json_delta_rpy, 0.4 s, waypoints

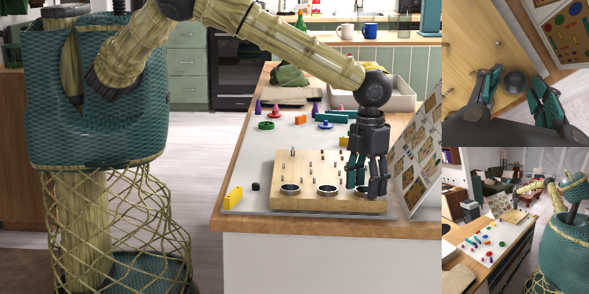R 784 -616 64, 0 0 -100, 58 -82 0, 60. Base. Camera 577 -1916 562, -10 95 -30, 100 10 -2

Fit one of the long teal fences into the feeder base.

{"arm": {"position": {"x": -2.3, "y": 19.5, "z": 32.1}, "rotation": {"roll": 0.1, "pitch": 0.0, "yaw": -1.4}}}
